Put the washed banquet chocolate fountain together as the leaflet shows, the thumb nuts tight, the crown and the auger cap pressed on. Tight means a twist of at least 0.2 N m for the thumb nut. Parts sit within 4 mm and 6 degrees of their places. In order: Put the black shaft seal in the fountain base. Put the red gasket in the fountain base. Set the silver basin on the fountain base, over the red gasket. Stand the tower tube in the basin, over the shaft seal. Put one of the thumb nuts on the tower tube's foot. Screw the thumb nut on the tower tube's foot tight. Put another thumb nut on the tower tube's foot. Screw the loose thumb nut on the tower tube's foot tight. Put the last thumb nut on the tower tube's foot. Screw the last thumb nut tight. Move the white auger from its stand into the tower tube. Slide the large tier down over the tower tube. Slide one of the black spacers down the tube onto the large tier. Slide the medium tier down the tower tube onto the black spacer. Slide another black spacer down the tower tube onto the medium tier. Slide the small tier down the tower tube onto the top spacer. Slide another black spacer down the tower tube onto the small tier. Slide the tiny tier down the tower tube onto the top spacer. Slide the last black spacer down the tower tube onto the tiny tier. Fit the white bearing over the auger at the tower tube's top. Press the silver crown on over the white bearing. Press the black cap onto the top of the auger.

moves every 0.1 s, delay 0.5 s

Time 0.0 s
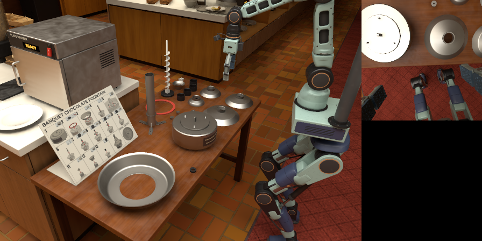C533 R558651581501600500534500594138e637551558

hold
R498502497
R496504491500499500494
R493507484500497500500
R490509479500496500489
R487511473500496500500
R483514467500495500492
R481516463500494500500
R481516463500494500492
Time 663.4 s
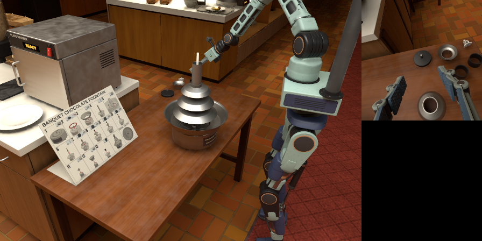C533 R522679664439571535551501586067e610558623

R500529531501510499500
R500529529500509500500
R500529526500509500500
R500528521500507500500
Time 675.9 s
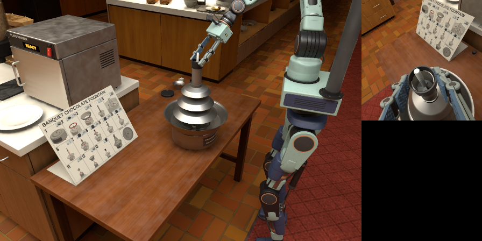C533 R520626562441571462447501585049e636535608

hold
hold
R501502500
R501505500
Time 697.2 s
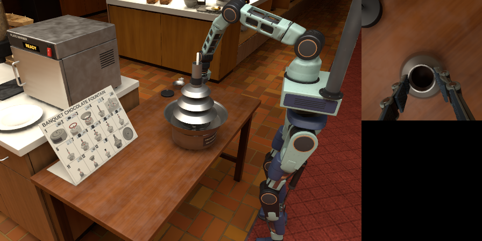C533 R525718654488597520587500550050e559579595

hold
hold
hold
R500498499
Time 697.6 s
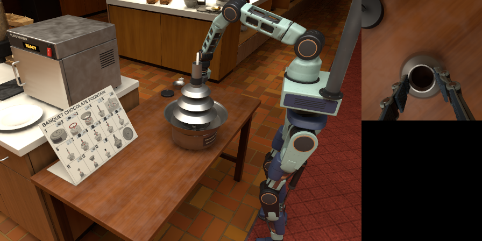C533 R525717654488597520587500550050e560578595

R500495499
R500493499
R500491500
R499488499
R499485498
R500482497
R500479496
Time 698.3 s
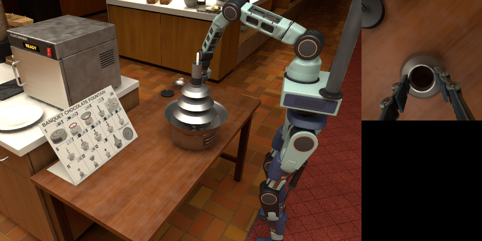C533 R525715653488597520587500550050e560577594

R499476494
R498475493
R497473492
R498473491
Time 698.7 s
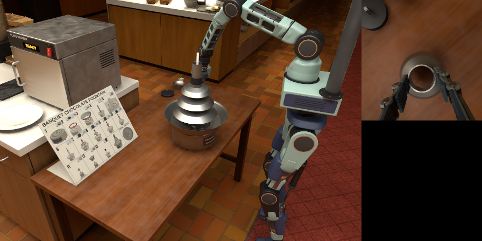C533 R524709653488597520587500550050e560572592

R498473490
R498472489
R498471489
R498470488
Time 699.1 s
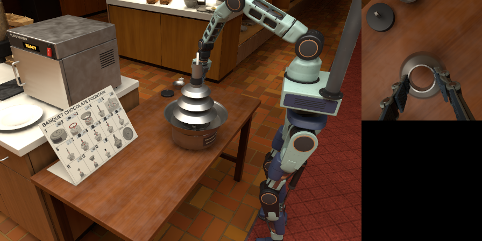C533 R524698650488597520587500550050e562563587

R499471488
R498471489
R498471489
R498470490
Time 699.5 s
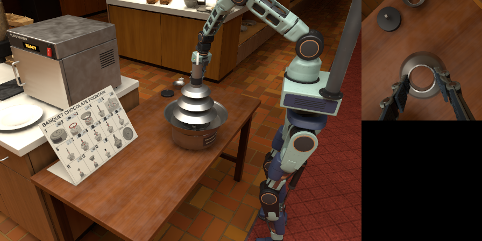C533 R523686645488597520587501550050e564554580

R498471489
R498471489
R497471489e508487482
R497470489
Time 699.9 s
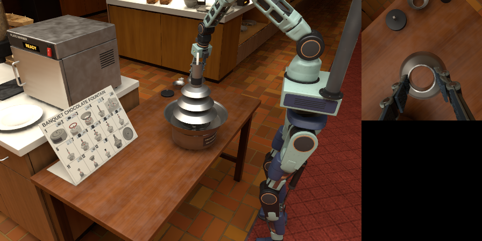C533 R522673640488597520587501550050e567546572

R497471489
R498471489
R498471489
R498471488
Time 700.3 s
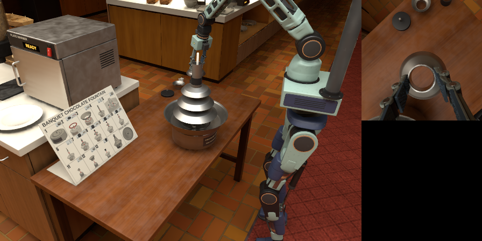C533 R521660635488597520587501550050e571539565

R498472488
R498473487
R499473485500501500500
R499474483
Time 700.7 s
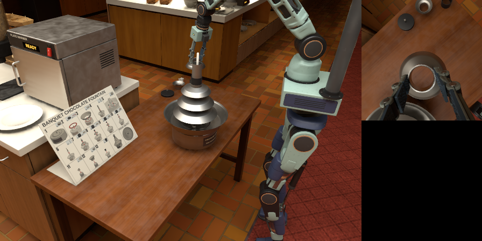C533 R520647630488597520587500550050e576534558

R499475482500502500500
R498477481
R499478479500502500500
R500478478500502500500e512493486
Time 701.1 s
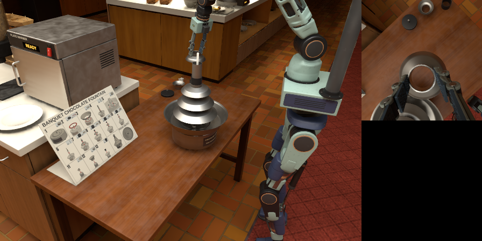C533 R519635624488597520587501550050e582529553

R500478477500502499500
R499478477500502499500
R499479478500502500500
R500478478499503500500
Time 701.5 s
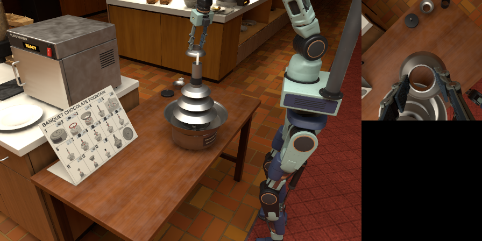C533 R518625616488597521588501547050e589524548

R500478477
R499479476500502500500
R500482476500502500500
R500484477500502500500
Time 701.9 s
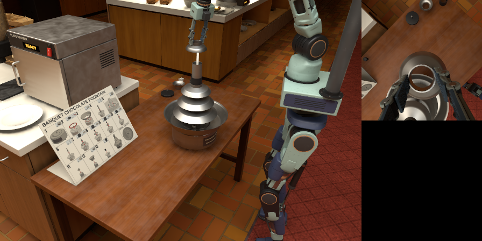C533 R518615606489597521590500545050e595521542

R500486477
R500489475500501499500
R500492474
R500494474
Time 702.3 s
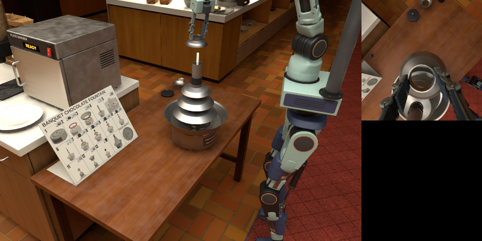C533 R518606596490597521591501541050e601519540

R500497474
R501500474
R500500473499500500500
R499499474
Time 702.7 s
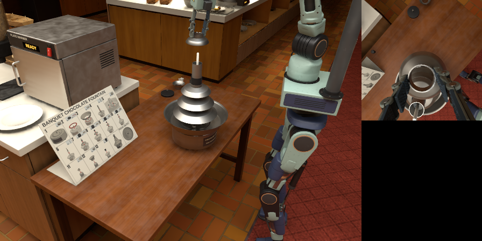C533 R518601585491597522592500540050e606517539

R499500477
R499500479
R500500482
R501500485
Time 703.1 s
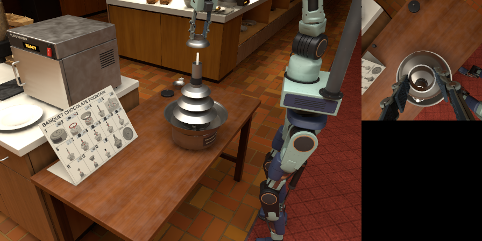C533 R518601574491597521592500540050e609517537

R501500490
R500500493
hold
hold
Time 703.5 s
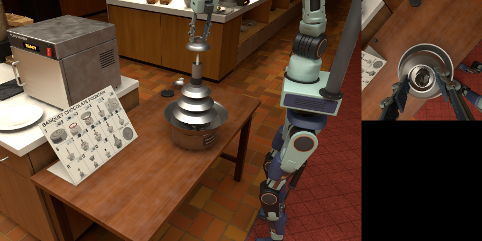C533 R517601564491597521592500540050e610516536

R500499500
hold
hold
hold
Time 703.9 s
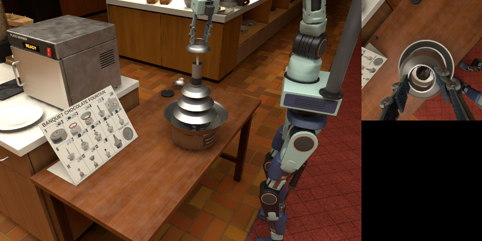C533 R518601561491597521592500540050e611516535

R500502500
R500504499
R499507499
R499510499500501501500
R500513499
R500515499e496503492
R500516499
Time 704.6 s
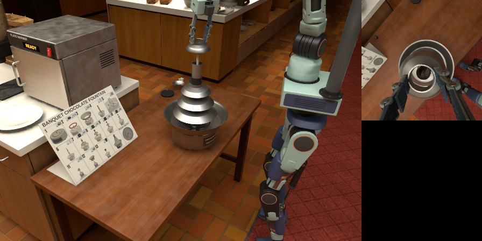C533 R517602561491597521592500540050e610516535

R499517499501500500500
R500517500
R500516500
R500514500
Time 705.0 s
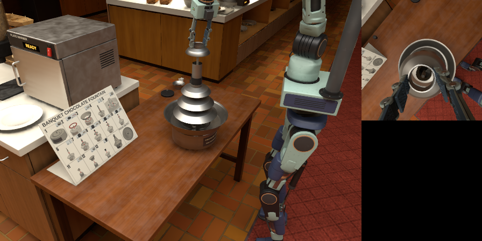C533 R517607560490597521592501539050e609517533

R500512500
R500509500
R500506500
hold
